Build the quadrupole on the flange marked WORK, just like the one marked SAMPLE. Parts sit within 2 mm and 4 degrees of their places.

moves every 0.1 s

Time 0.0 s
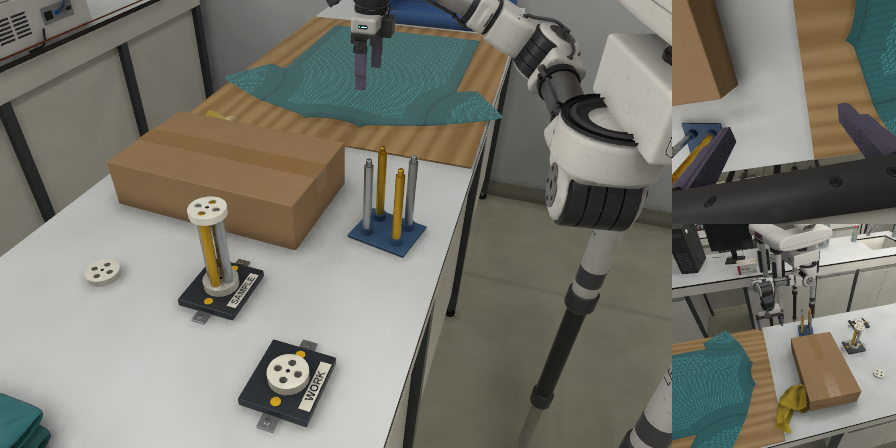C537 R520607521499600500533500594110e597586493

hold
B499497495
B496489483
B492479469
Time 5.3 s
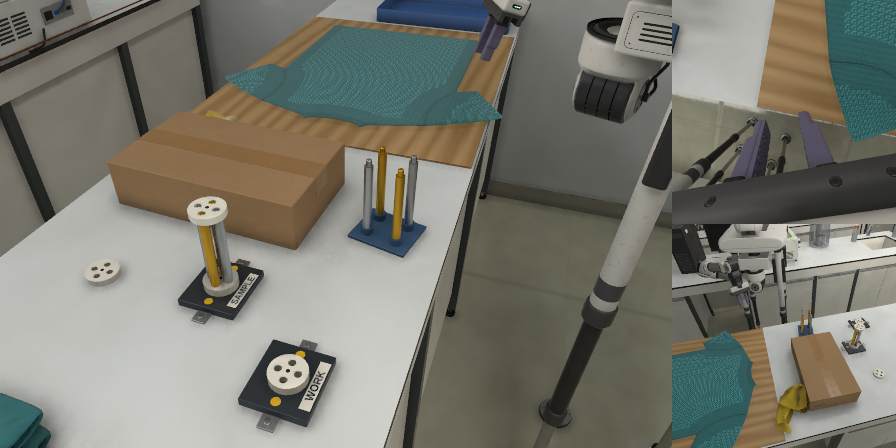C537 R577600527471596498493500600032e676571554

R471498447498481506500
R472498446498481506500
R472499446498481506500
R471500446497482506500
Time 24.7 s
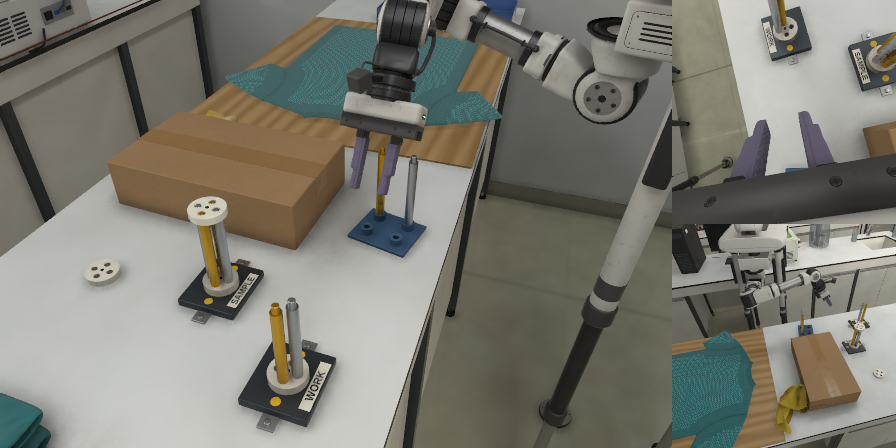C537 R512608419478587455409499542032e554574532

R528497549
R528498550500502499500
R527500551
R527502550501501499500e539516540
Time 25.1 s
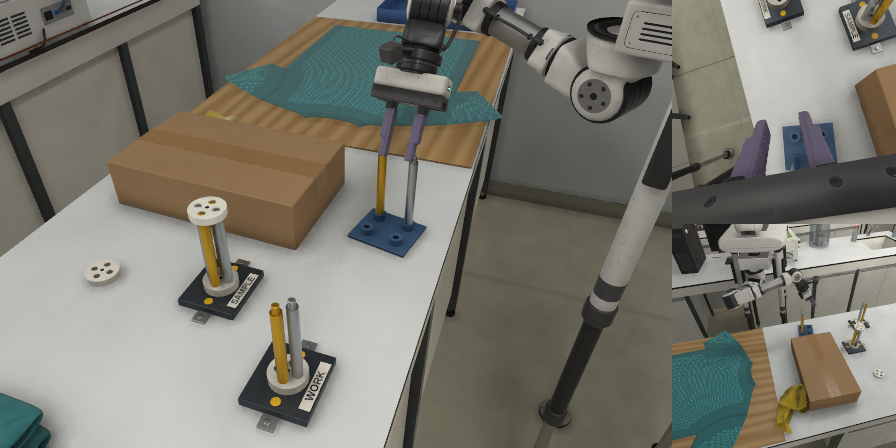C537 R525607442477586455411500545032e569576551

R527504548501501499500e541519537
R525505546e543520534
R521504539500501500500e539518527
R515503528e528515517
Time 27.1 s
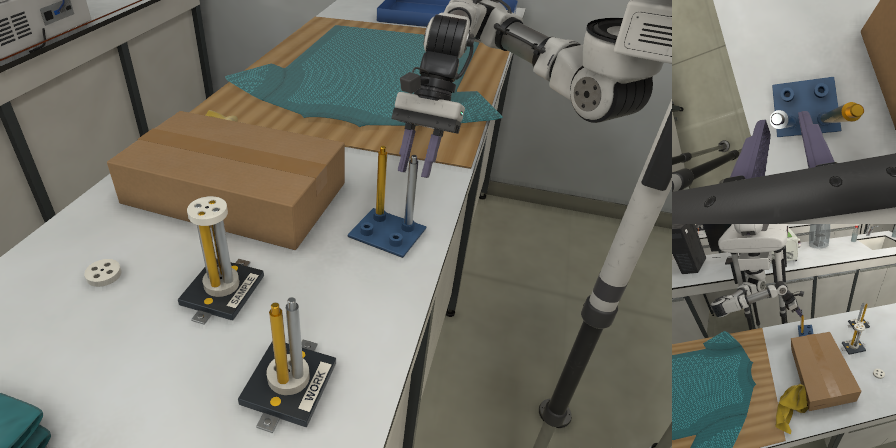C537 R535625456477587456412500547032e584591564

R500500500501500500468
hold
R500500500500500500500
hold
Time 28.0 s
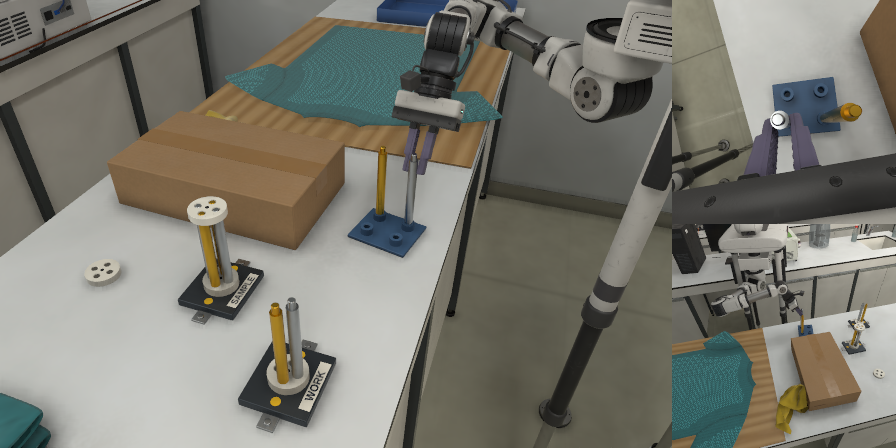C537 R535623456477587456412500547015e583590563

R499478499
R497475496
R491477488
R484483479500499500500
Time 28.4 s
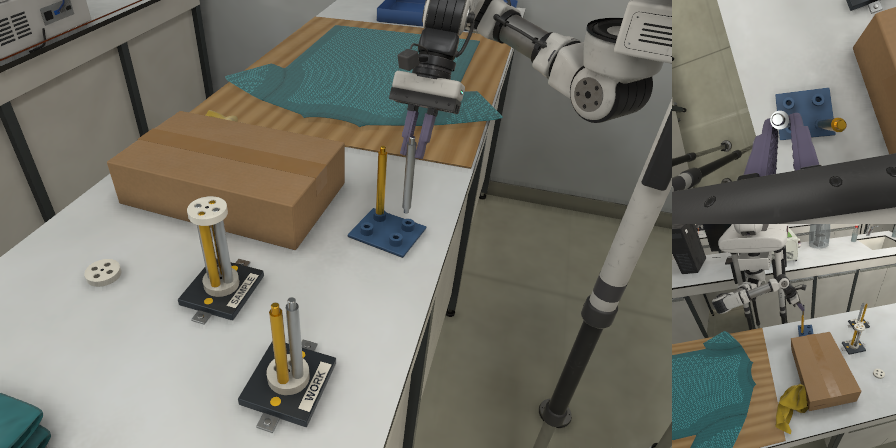C537 R532614453477587457412500547015e580585561

R476490469
R471496461500499500500
R468499456499498500500
R467500455499498501500
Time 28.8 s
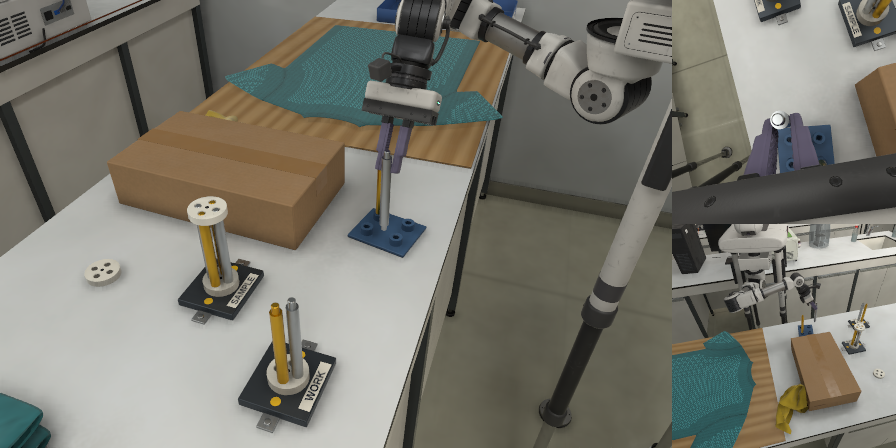C537 R519612437479587456410500544015e565579548

R467500455499498501500
R468499455500498501500e467499455
R468500454500498501500
R468501454500498501500
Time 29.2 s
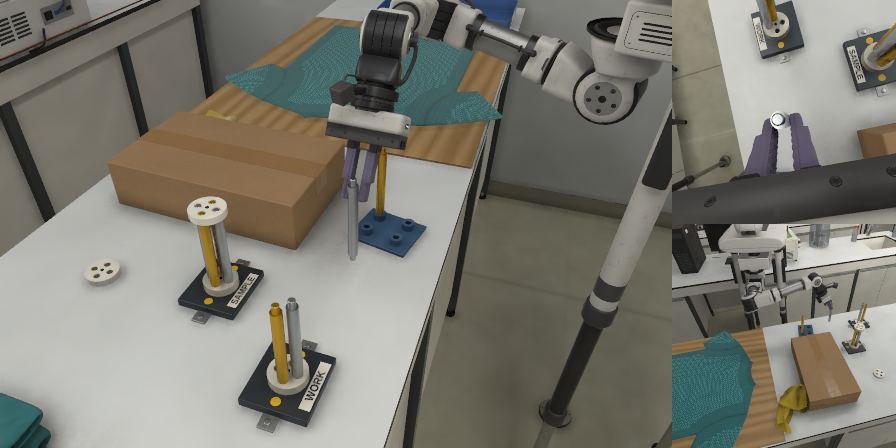C537 R505613418479587455409500541015e551578530

R468501454499498501500
R469501454499498500500
R469502454500498500500
R470503453500498501500
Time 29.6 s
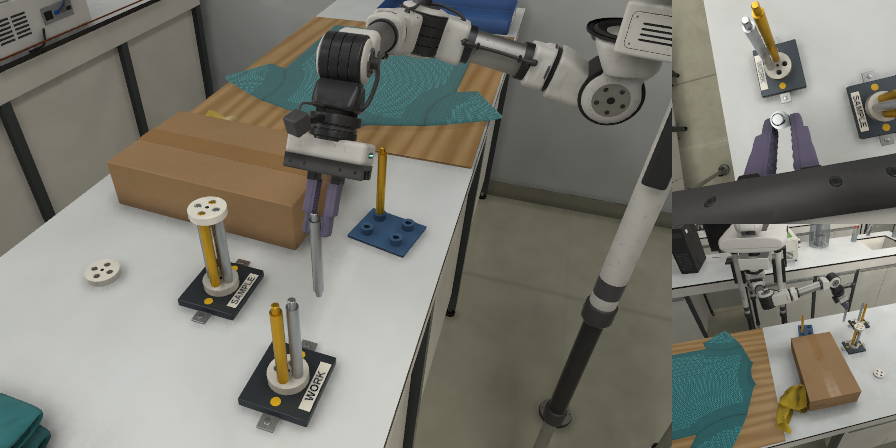C537 R491614399481587455408500538015e541579509

R471504453
R473505453499499501500
R478507458
R484508465
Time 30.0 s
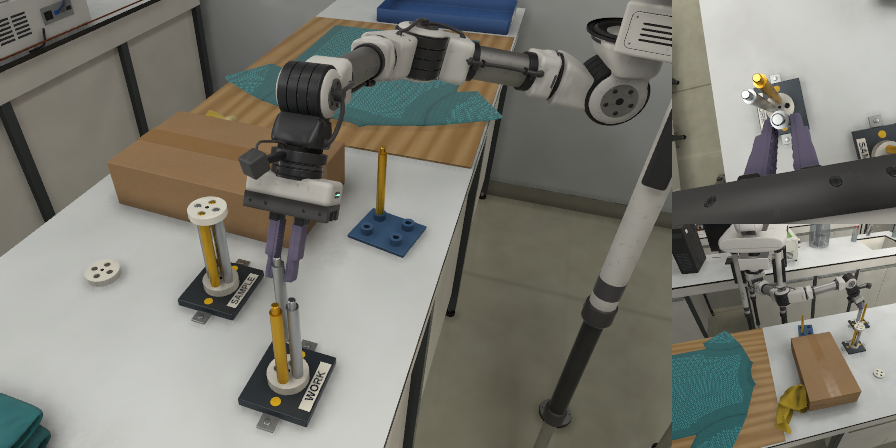C537 R481616381482587454407500537015e537581486

R490507475
R495505484
R498502492
hold
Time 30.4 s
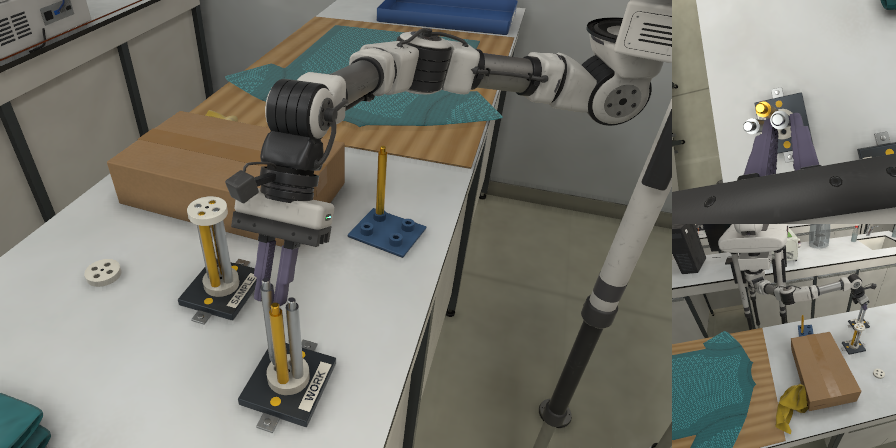C537 R478618375481587454407499537015e537583477

R500500500
hold
hold
R500500500
R501501499501500500500
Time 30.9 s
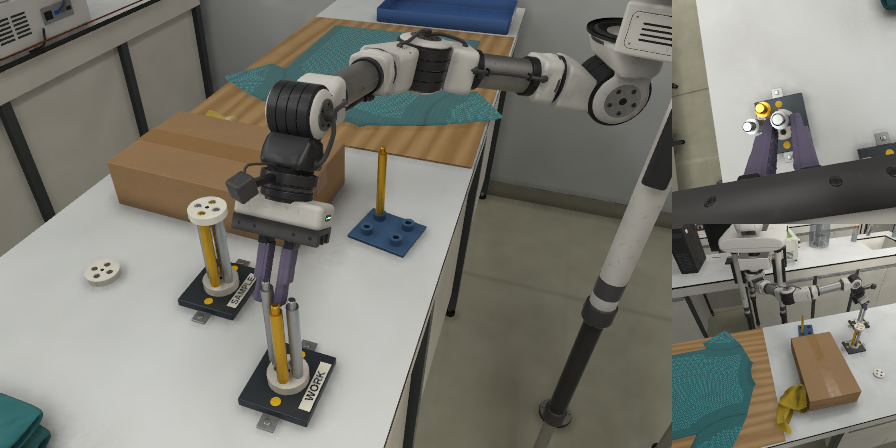C537 R478618375481587454407499537015e537583477

R502502499
R502503499
R501504500
R500504500
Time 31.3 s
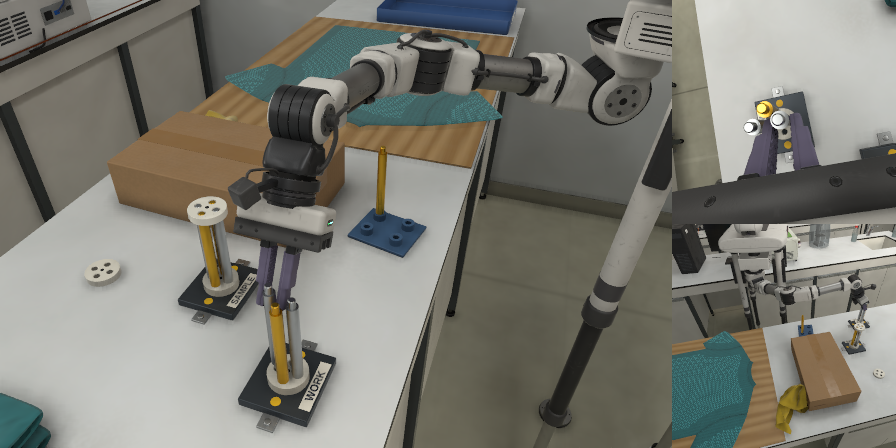C537 R479620374481587455407499537015e537583476

R500504500
R500505501
R500505501
R500505500
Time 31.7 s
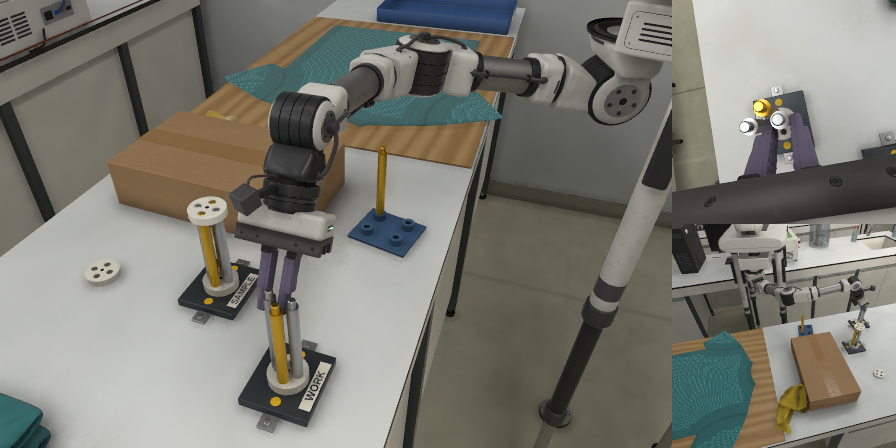C537 R479622374481587455407499537015e537584477

R500504500
R500503500
hold
hold
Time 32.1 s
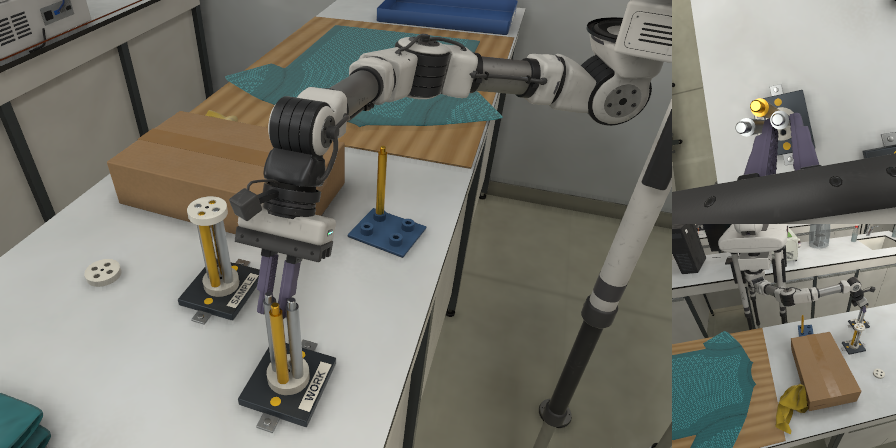C537 R479623374481587455407499537015e537585477

R500500500501500500515
R500500500501500500506
hold
hold
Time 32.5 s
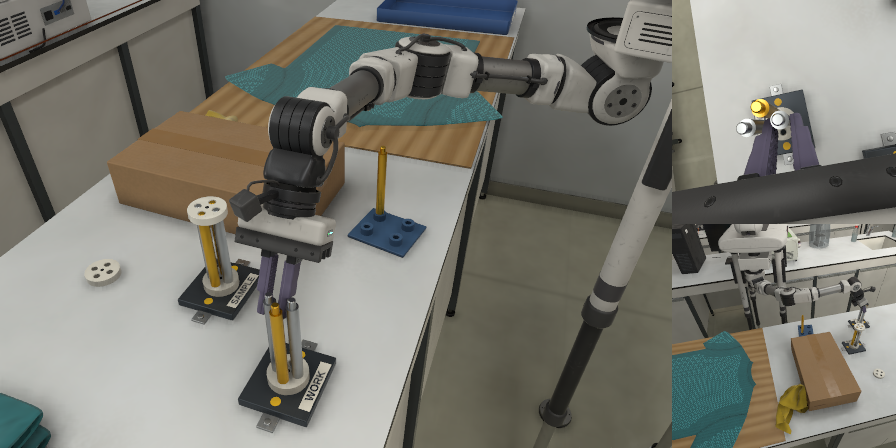C537 R479623374481587455407499537020e537585477

hold
hold
R502499503
R504496509
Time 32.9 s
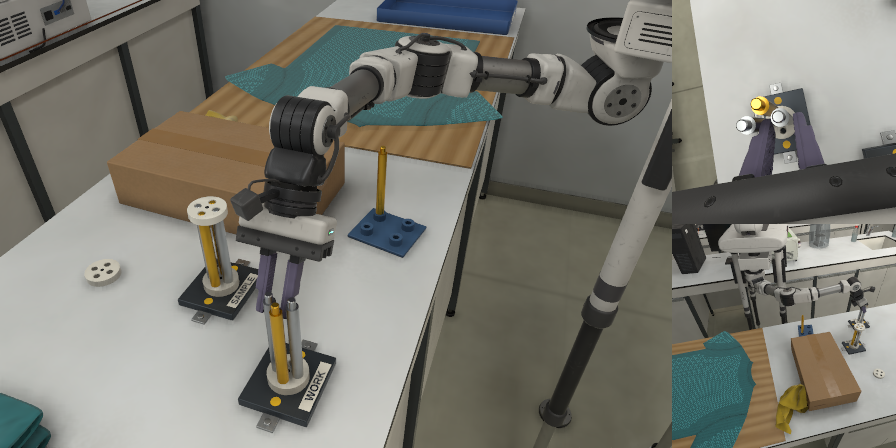C537 R479623375481587455407499537021e537585477

R506491517
R509487525500501500500
R514484533500503500500
R519482542499505500500
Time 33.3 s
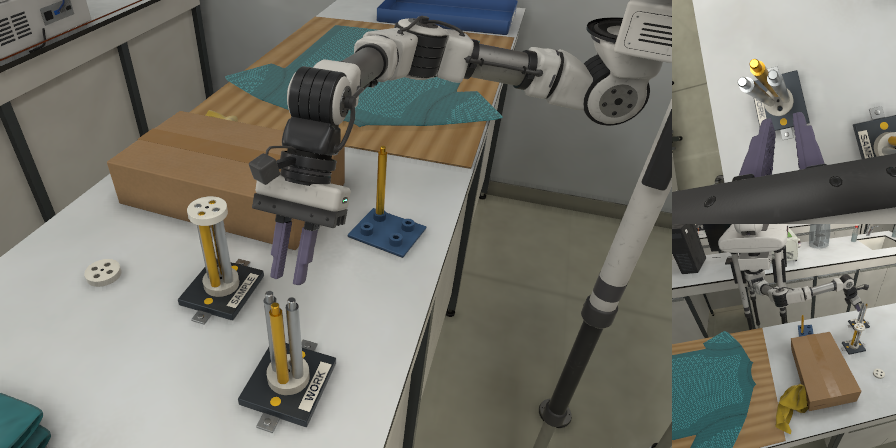C537 R484617387479587456408498540021e537581489

R523482547499506500500
R525483549500508500500
R526486549500509499500
R526488550500510499500e519489550
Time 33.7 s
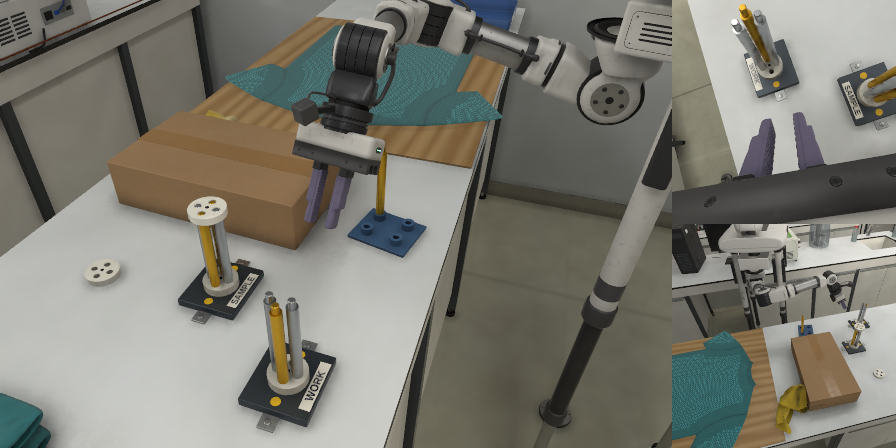C537 R496611407474587458414499551021e543575512

R525490551500511499500
R525491551500511499500
R526493551500511499500
R526495551500511499500
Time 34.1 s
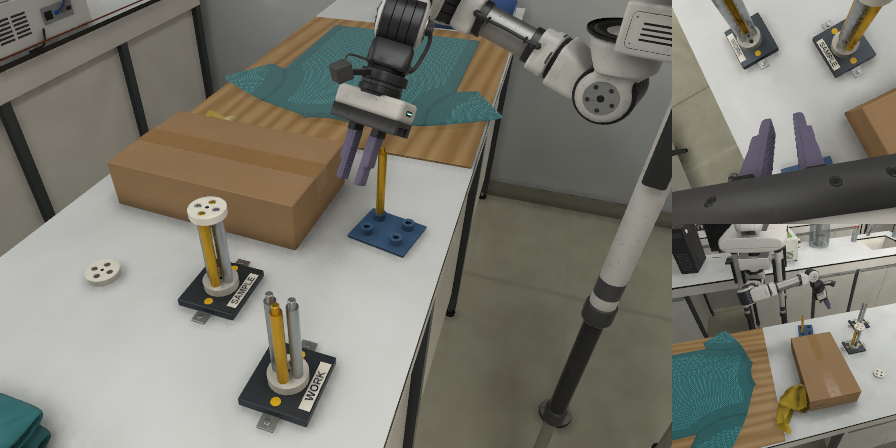C537 R507607428467587462423499564021e555570532

R526497551500511499500
R526499552500511499500
R526501552500510499500
R526502552500509499500e542508539
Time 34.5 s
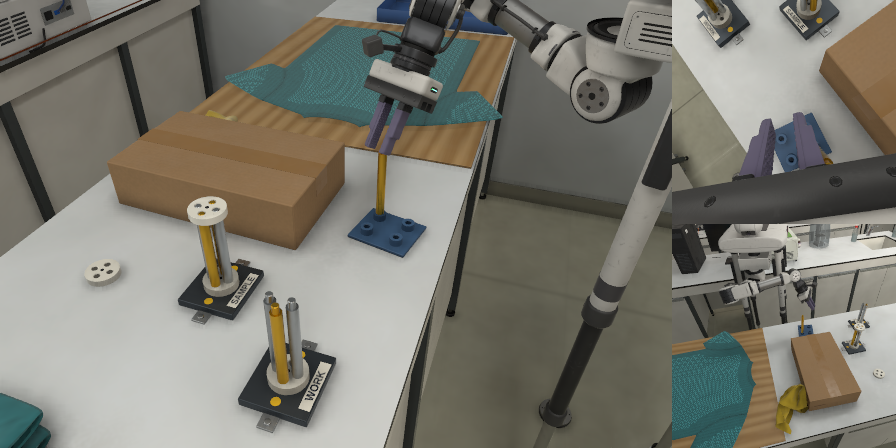C537 R519607449462586467434500575021e571569550

R525504550500508499500e544511537
R524505547501507500500e544512533
R521505540501506500500
R515504529
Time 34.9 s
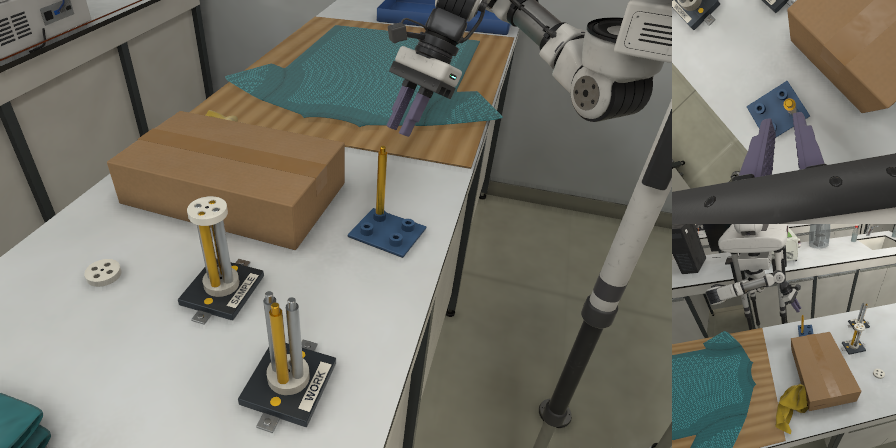C537 R529609467459586471441499581021e590574563

R508503516500502499500
R502501507
hold
R500500500
hold
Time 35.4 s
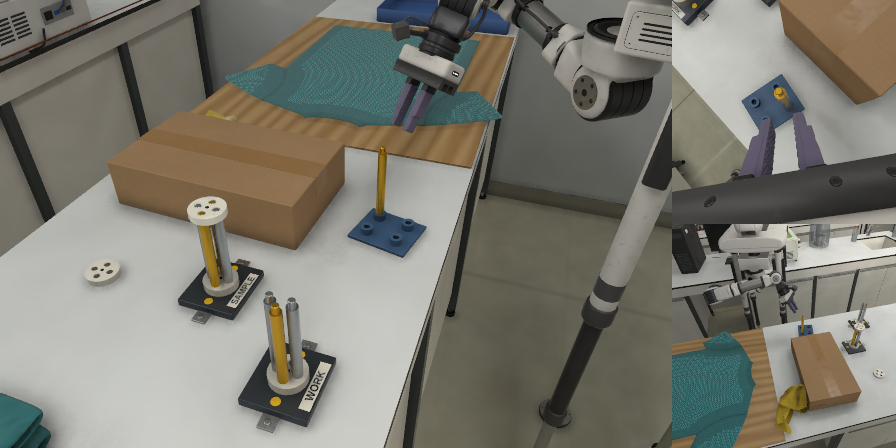C537 R530609470459587471442500582021e594576566

R499503499500500500511
R496508497
R493515495
R490521492
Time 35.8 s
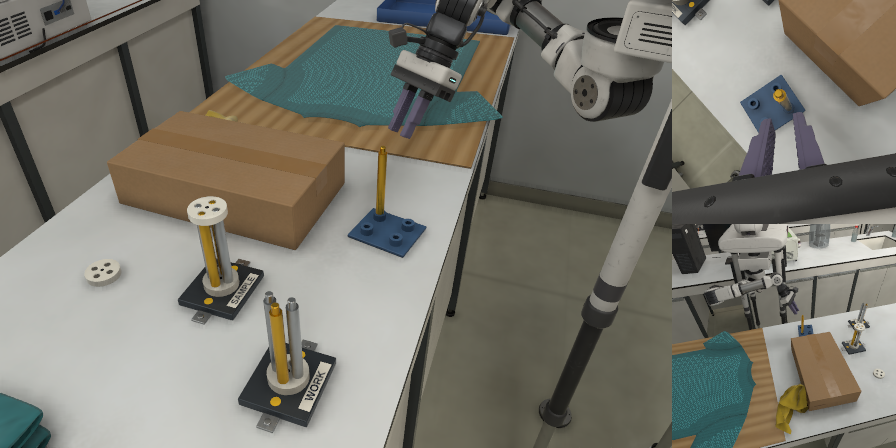C537 R528613469459587471442500582023e593577565

R489525491
R488525491
R490522492
R492517494
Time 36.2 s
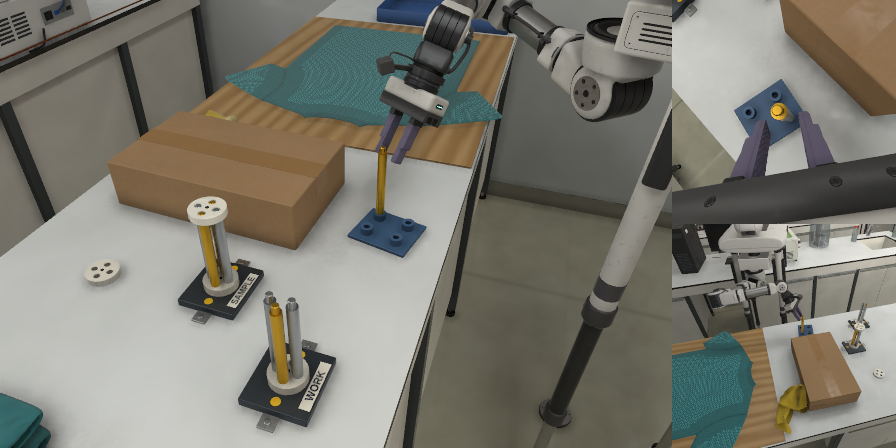C537 R524623465459587472442500582032e587579563

R495510496
R498504499
hold
hold
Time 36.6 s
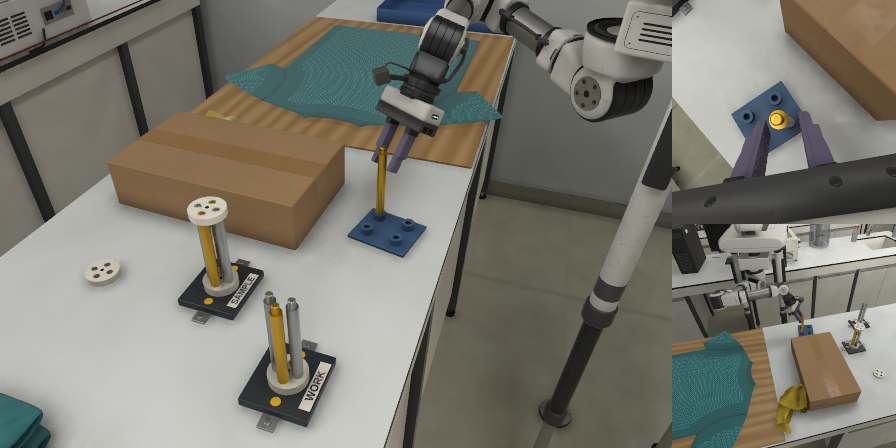C537 R522626465459587472442500582032e585580563

R500500500500499500468
hold
R500500500500500500500
hold
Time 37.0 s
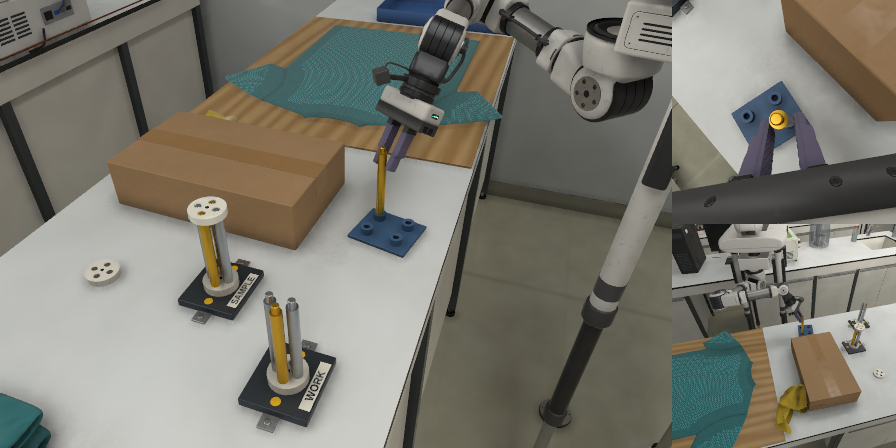C537 R522626464459587471442500581016e585580563

hold
hold
R500496500
R500490500
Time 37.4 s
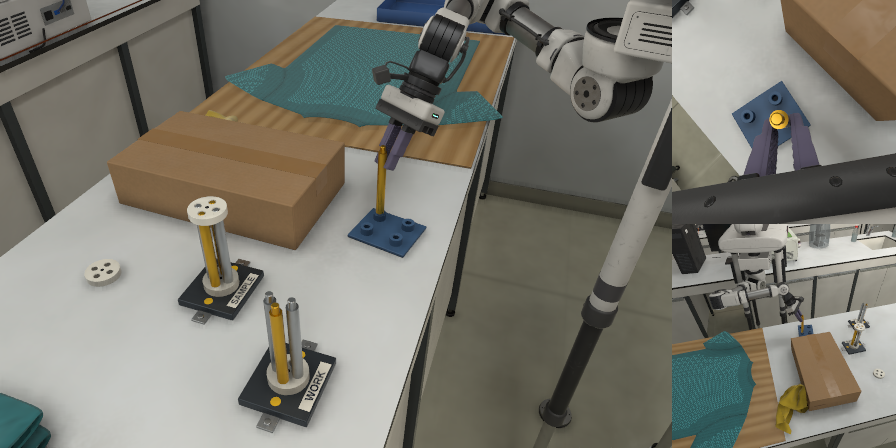C537 R522625464460587471442500581015e585580563

R499482499
R499476498
R497475493500499500500
R494479485500497500500
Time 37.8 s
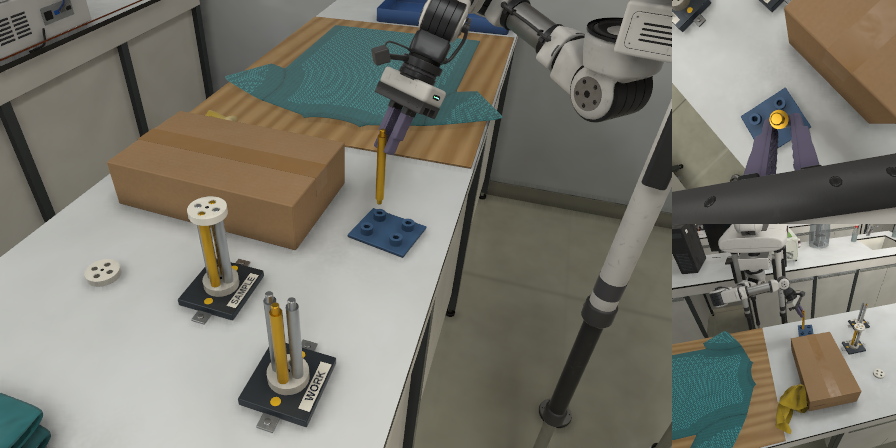C537 R521615462460587471441500581015e584576561

R489486474500495500500
R485493463500493501500
R482498455500491501500
R480500451500489500500e459501464
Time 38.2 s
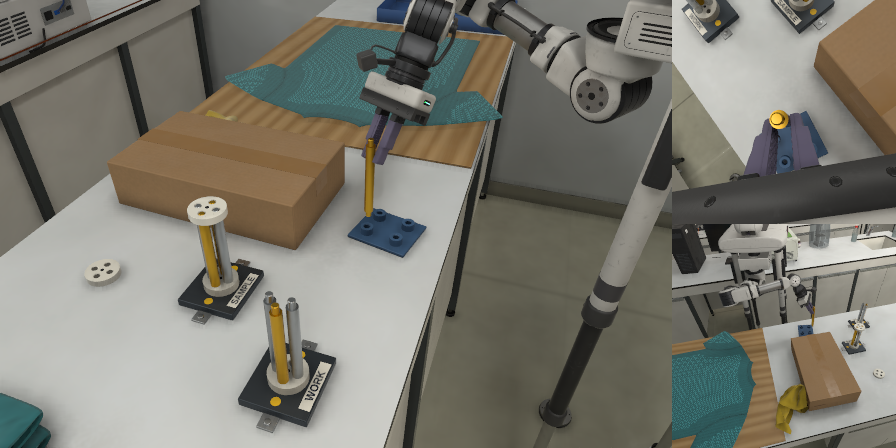C537 R514613447463587467432499574015e571572551

R479500449500488500500e459506461
R479500449500487501500e463505459
R479500449500487501500
R479500449499487501500
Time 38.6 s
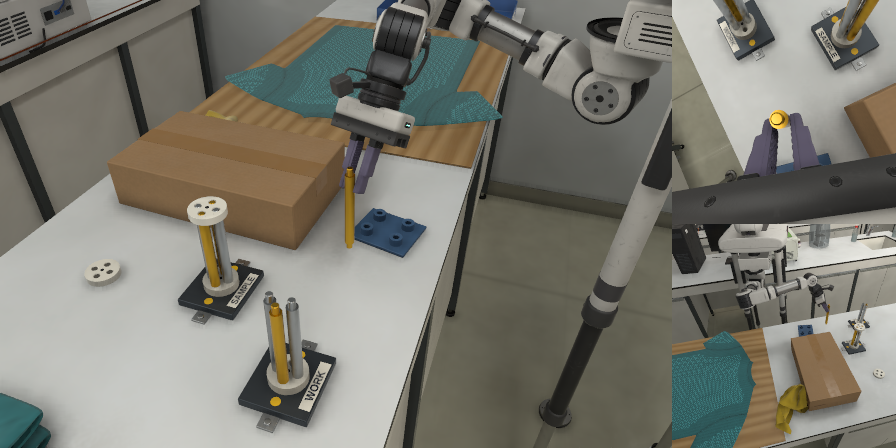C537 R505613425470587461420499560015e555574534

R480501450499487500500
R480502450499488500500
R479502450500489501500
R479503449500490501500
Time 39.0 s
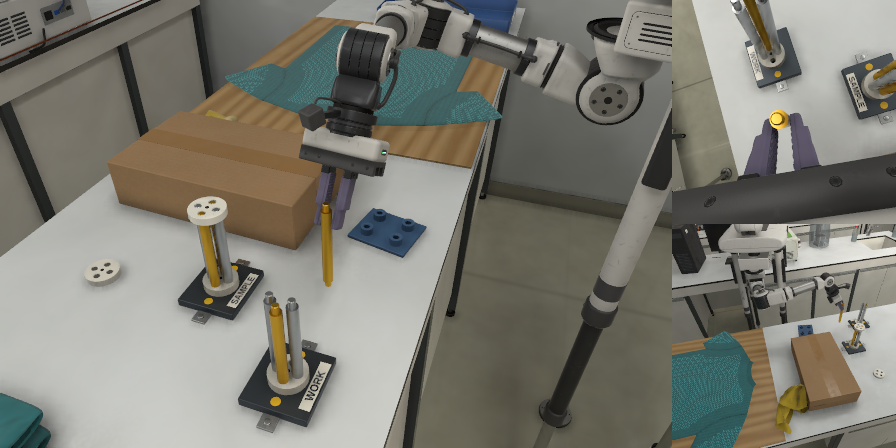C537 R497614407477587457412499547015e544577515

R480504450500491501500
R480506450499493501500
R482506455499496501500
R485506462
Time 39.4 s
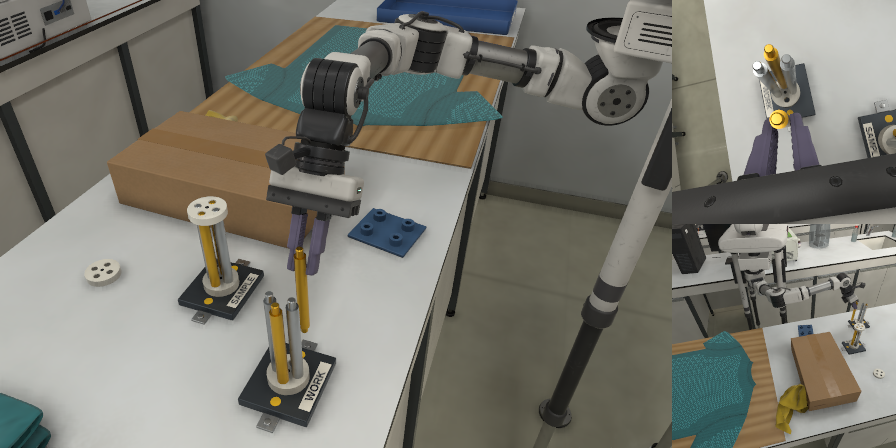C537 R487617385481587455407499537015e538580493

R488505471
R491505479500500500500
R495503488
R498501495
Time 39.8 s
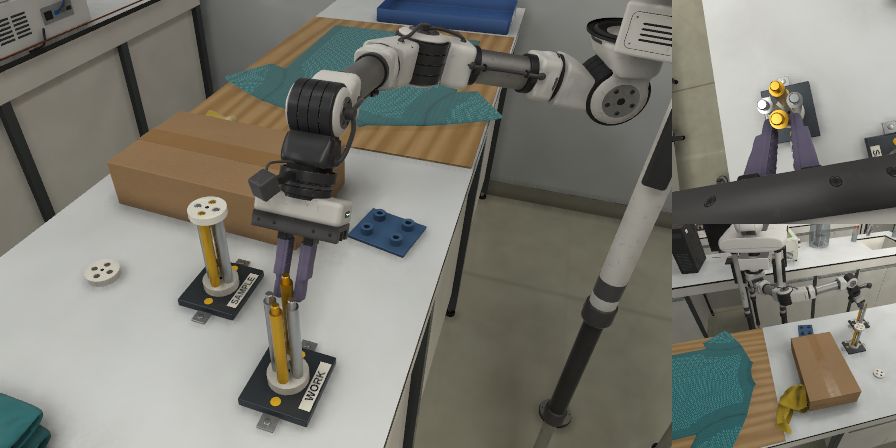C537 R484619377481587455407499537015e537582482

hold
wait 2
R500500501
R500501500
R500502500499500500500
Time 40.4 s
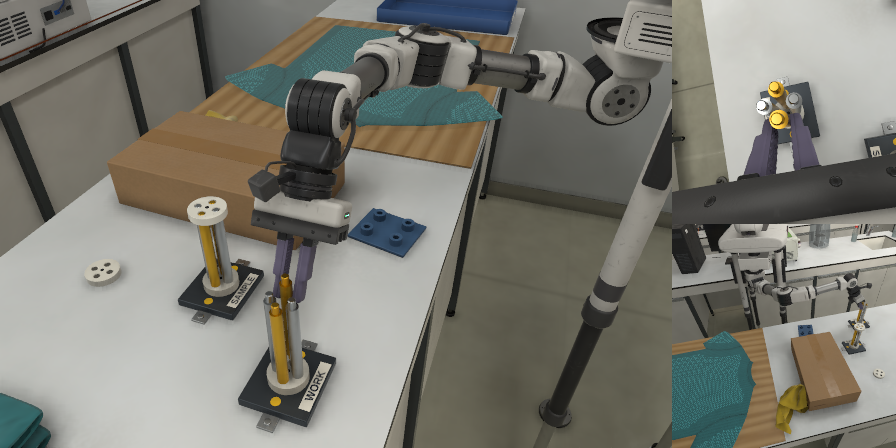C537 R484619377481587455407499537015e537582482

R500503499
R500504500
R500504500
R500504500
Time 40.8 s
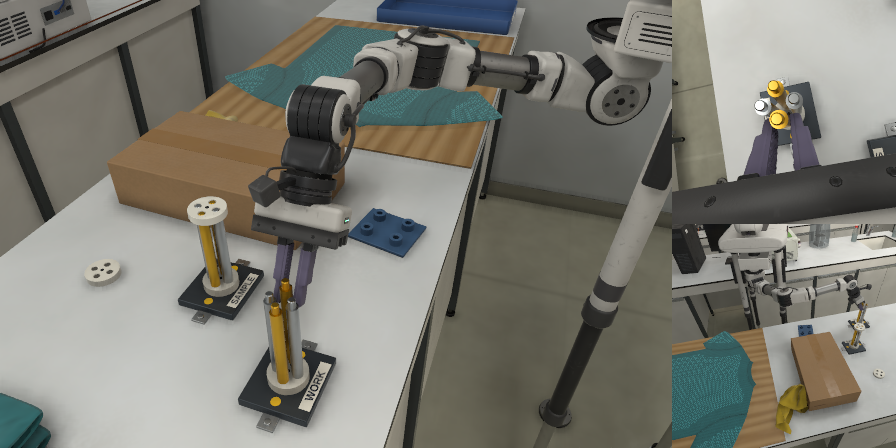C537 R484621377481587454407499537015e537583482

R500504500
R501505500
R500505500
R500504500
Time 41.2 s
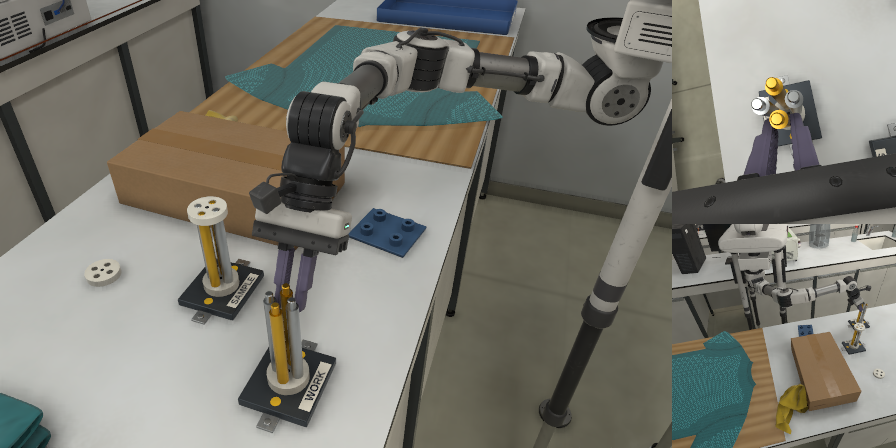C537 R484623377481587454407499537015e537584483

R500503500
R500502500
R500501500
hold
hold
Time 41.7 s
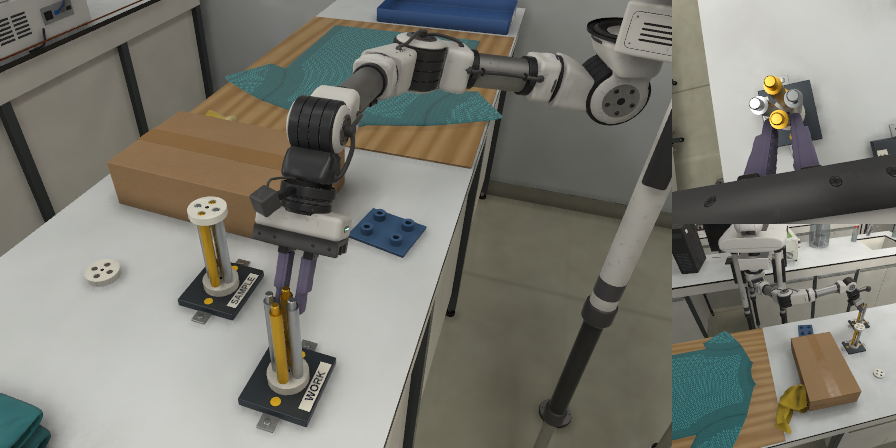C537 R484624377481587454407499537015e537585483

R500501500500501500540
R500501500500501500540
R500501500500500500540
R500501500500500500540
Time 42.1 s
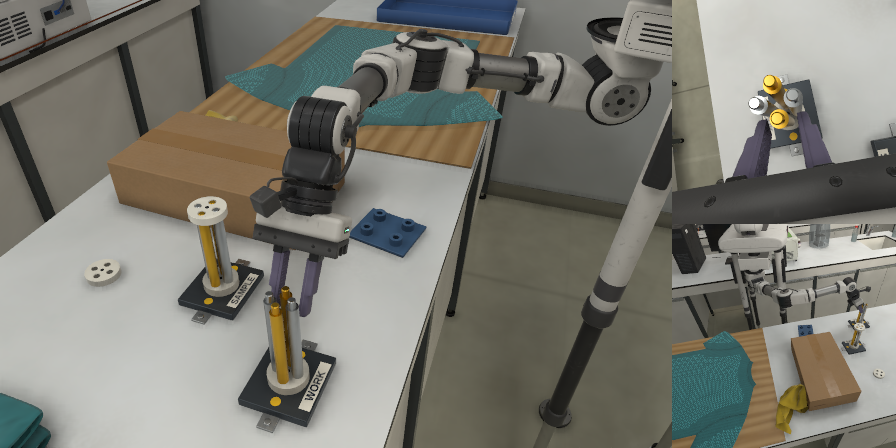C537 R484624377481587454407499537036e537585483

R500500500500500500540
R500500500500500500536
hold
hold
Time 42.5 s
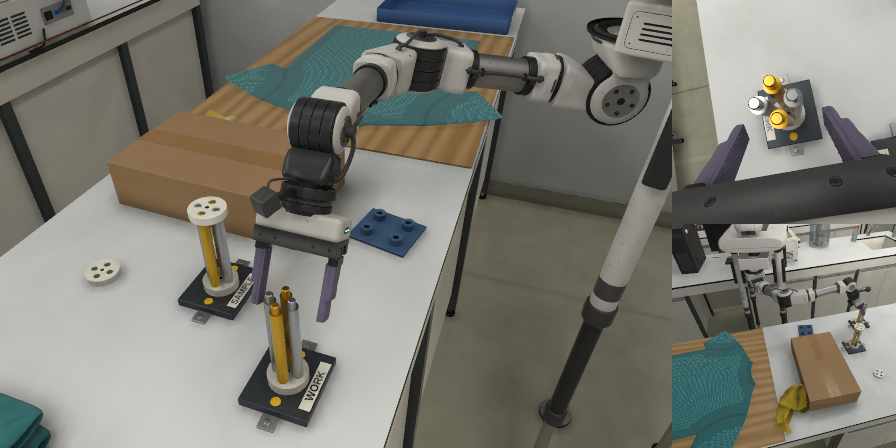C537 R484625377481587454407499538080e537585483

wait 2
R501497501
R502492504
R503485508
R503480511
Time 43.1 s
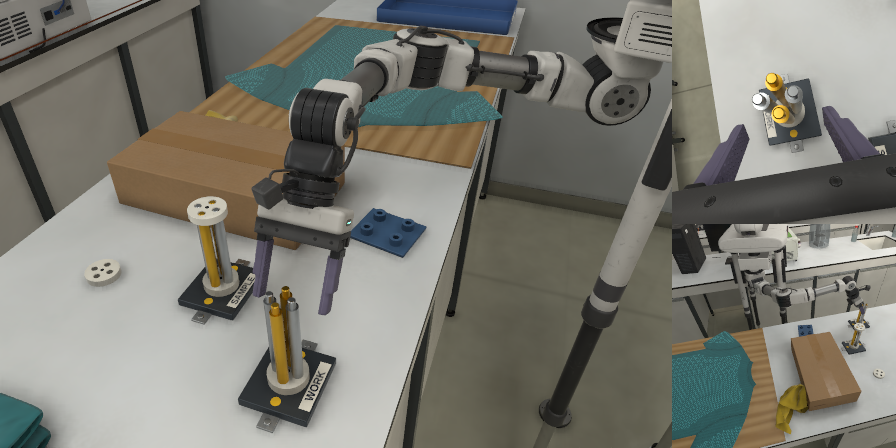C537 R485621378481587454407499538080e537583485

R504475514
R506471516
R506472515
R505479511
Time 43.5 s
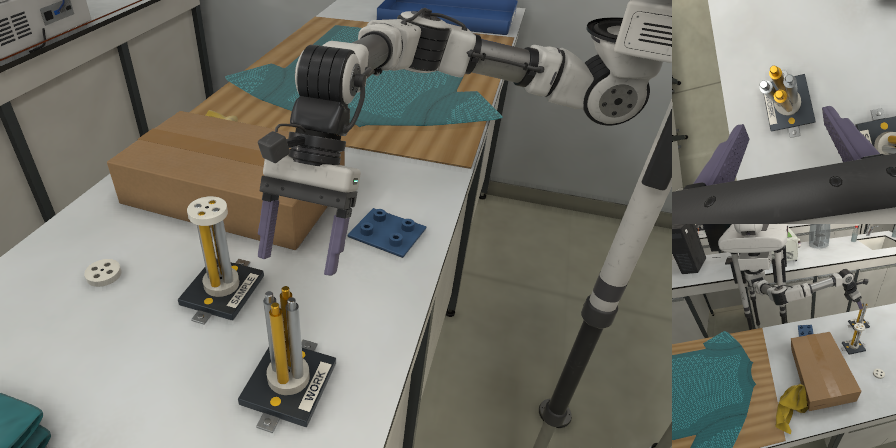C537 R487610384481587454407499538080e538578490

R502488506
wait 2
R500500500
hold
R500500502 B500500501
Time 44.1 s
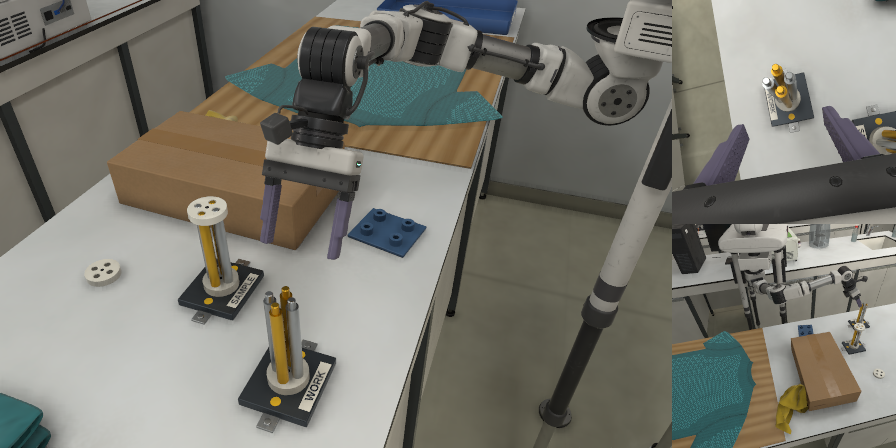C537 R488607386481587454407499538080e539576491

R499500504 B500501502
R499500504 B500501503
R499500503
R501500504501501500500 B501501502
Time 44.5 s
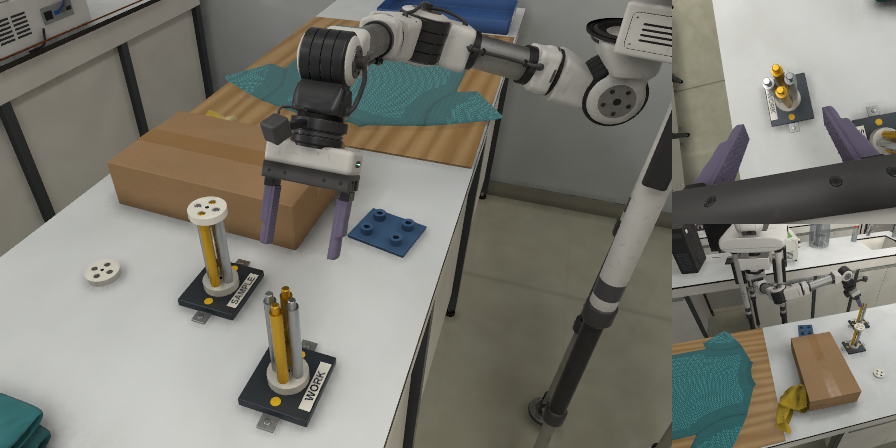C537 R488607386481587454407499537080e538576491

R502500507 B503503504
R503500510500501500500 B504505507
R504501514500502500500 B506507509
R505500518500503500500 B507509511
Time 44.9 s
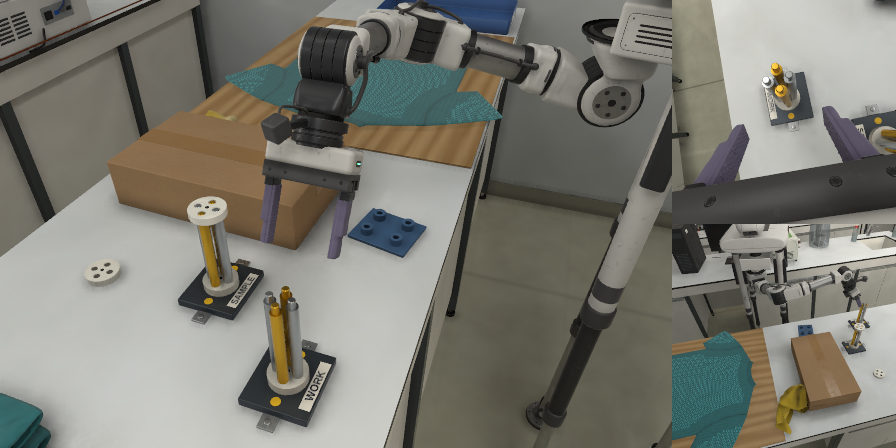C537 R488607386481587455407499537080e536575493

R506499521500503500500 B508511514
R507501523500503500500 B508512515
R508501524500503500500 B509512516
R507500525500503499500 B509512516
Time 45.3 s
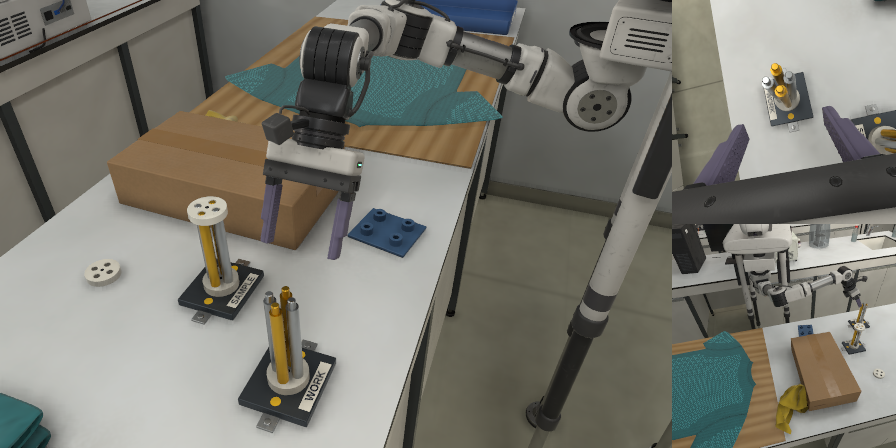C537 R488607386480587454407499538080e530574496

R507499524500503499500e504502522 B509512515
R507500522 B509511514
R507500521500502500500 B508510514
R505500519500503500500 B507509512
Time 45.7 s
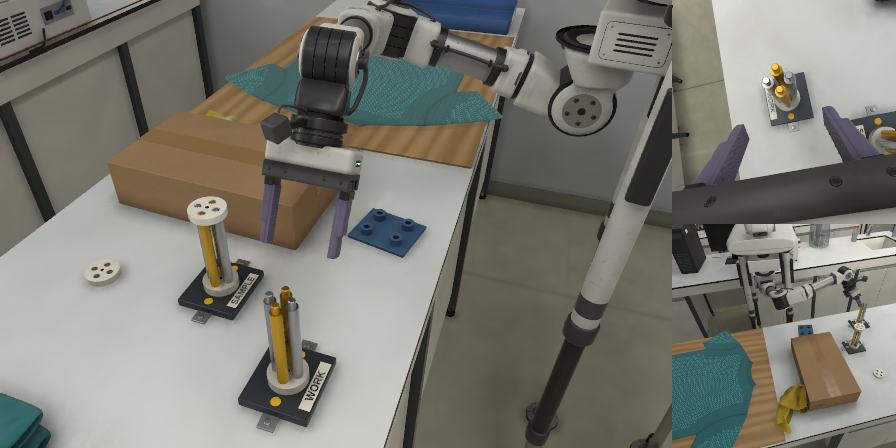C537 R488607386481587454407499537080e525575497

R504500515 B506508510
R503500510500501500500 B505506507
R502500507 B503503505
R501500504
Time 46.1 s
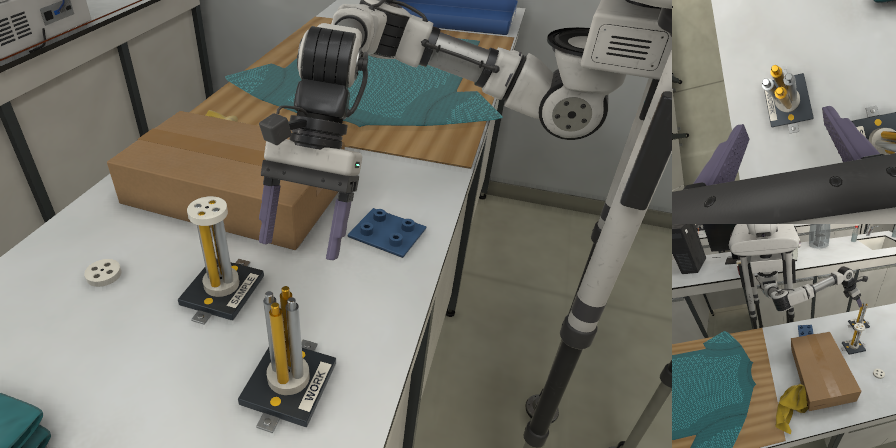C537 R487607385481587454407499537080e522574498

R502500504 B501501502
R503500507501501500500 B502503504
R503500510501502500500 B505505507
R504501514500502500500 B507507510
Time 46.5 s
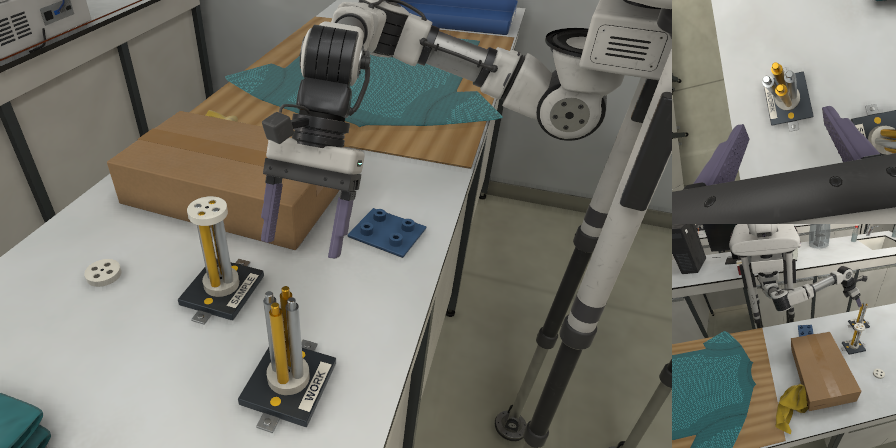C537 R488607386481587455407499537080e521574498

R506500518500502500500 B509508512
R507500520500503500500 B509510514
R508500521500503500500 B510510515
R508500522500503499500 B511511516
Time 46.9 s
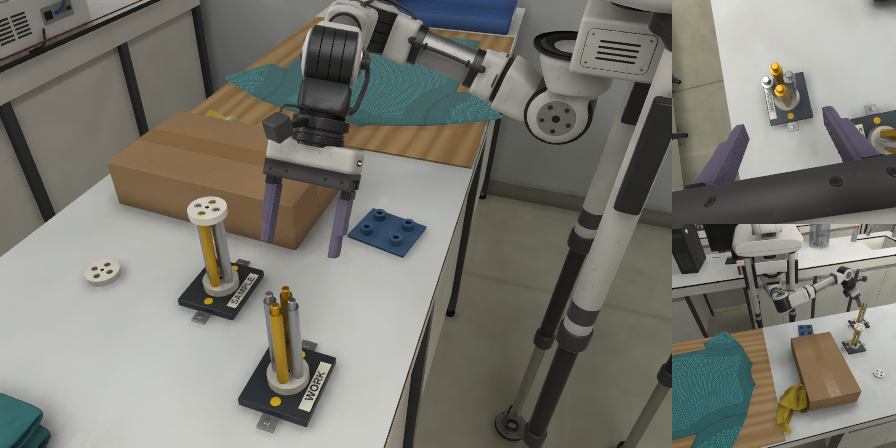C537 R488607386480587454407499537080e516573500

R508500523500503499500 B511511516
R508501523500503500500 B511511516
R508500520500503500500 B510510515
R507500519500503500500 B509509514
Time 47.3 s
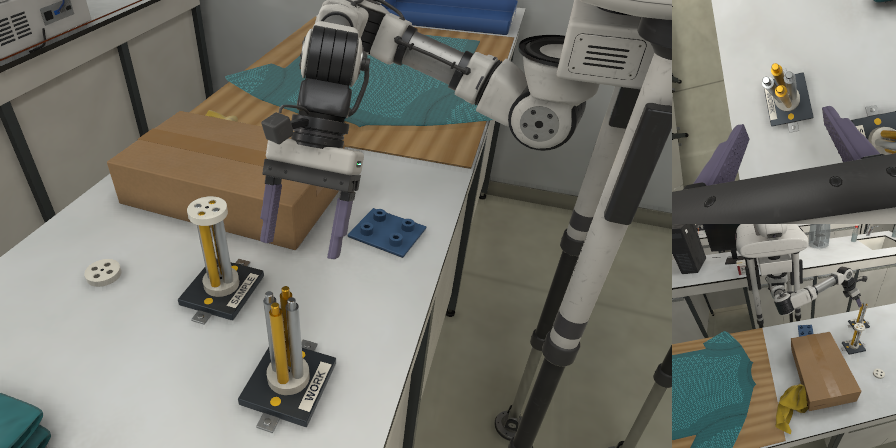C537 R488607386481587454407499537080e512573500

R506500517 B508508512
R505500513501502500500 B507506510
R503500509 B505504507
R502500505 B503502504
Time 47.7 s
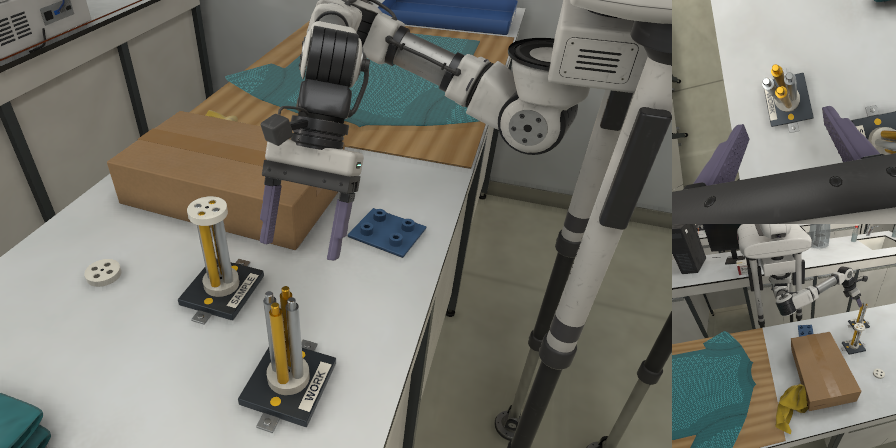C537 R488607385481587455407499537080e509573500

hold
hold
R492500502500501500500
R483500505500502500500
